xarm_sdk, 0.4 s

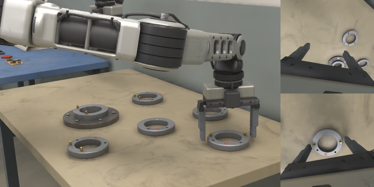R 503 -371 24, 0 0 -100, 82 -57 0, 110. L 535 174 178, 0 0 -100, 15 -99 0, 110. Base. Camera -257 -1039 420, 58 77 -28, 79 -61 -4
right.set_servo_cartesian([503.5, -371.0, 24.4, 179.9, 0.1, 55.6])
right.set_gripper_position(850)
left.set_servo_cartesian([534.9, 173.7, 177.7, 179.8, -0.1, 8.4])
left.set_gripper_position(850)
base.move(0.0, 0.0, 0.0)

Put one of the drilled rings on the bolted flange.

right.set_servo_cartesian([503.4, -371.0, 21.4, 179.8, 0.1, 55.6])
